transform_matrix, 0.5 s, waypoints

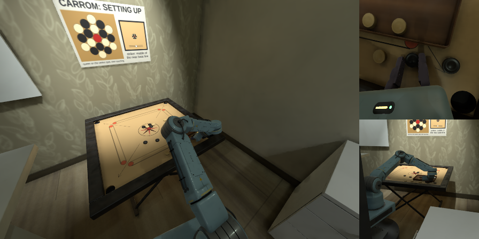R 614 -199 518, 56 41 -72, 58 -81 -1, 30. Base. Camera 22 152 1127, 77 -30 -56, -36 -93 0
matrix: 0.588 0.583 0.560 0.614 0.417 -0.812 0.408 -0.199 0.693 -0.006 -0.721 0.518; gripper: 0.030
base: 0.000 0.000 0.000

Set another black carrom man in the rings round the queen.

matrix: 0.589 0.583 0.560 0.625 0.417 -0.812 0.408 -0.188 0.692 -0.006 -0.721 0.536; gripper: 0.024
